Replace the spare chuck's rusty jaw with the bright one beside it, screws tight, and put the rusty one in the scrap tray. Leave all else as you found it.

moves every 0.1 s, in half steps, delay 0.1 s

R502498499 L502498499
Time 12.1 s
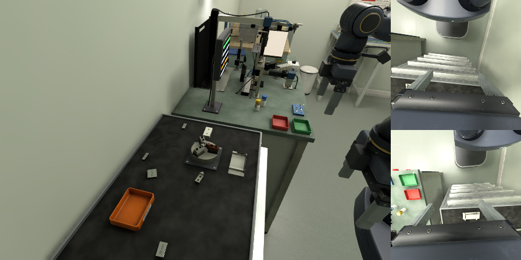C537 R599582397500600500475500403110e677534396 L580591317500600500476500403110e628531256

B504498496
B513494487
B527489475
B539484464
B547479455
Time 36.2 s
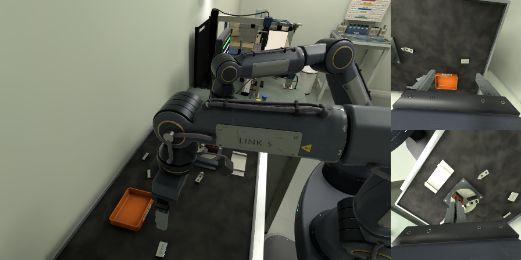C537 R520614395500600500426500433003e597549410 L488605322490599503473500404100e569536296

R502498500500388500500
R502498500500388500500
R502498500500388500500
R504498501500390500500
R504500501500390500500
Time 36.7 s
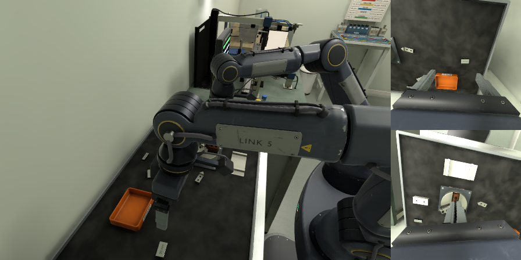C537 R520614395500600500519500402003e596551415 L488604322490599503473500404100e569536296

R504500501500388500500
R504500501500388500500e491516527
R502498500500388500500
R501500502500388500500
R502500500500388500500
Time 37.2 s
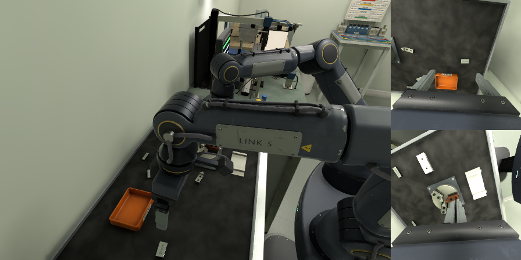C537 R520614395500600500594500465003e594555421 L488605322490599503473500404100e569536296

R502500500500388502500
R502500500500388502500
R502500500500390500500
R502500500500388500500
R502502500500388500500
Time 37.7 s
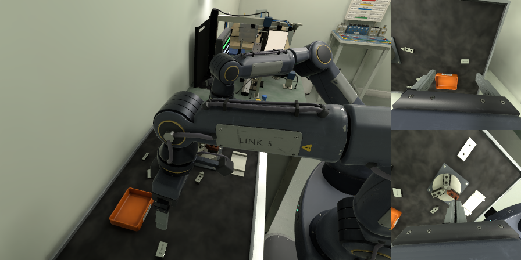C537 R520614395500600500579499562003e592558425 L488605322490599503473500404100e569536296

R502502500500388502500
R502502500500388502500
R502502500500396500500
R502502500500436500500
hold
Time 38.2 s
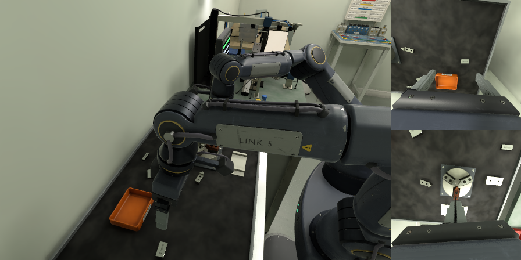C537 R520614395500600500494500600003e591561427 L488605322490599503473500404100e569536296

R502502500500496502500
hold
hold
R502496500
R502490500500508500500
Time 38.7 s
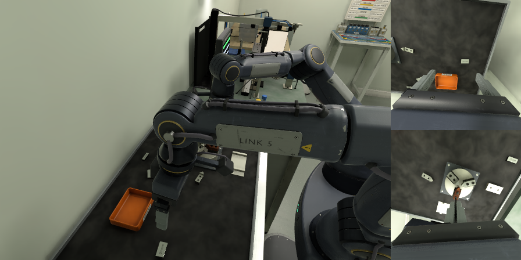C537 R520614395500600500489500599003e591561428 L488605322490599503473500404100e569536296

R502488500500546500500e500498498
R504490501500588502500e503492495
R504496501500610502500
R504498501500612500500
R502498500500610500500
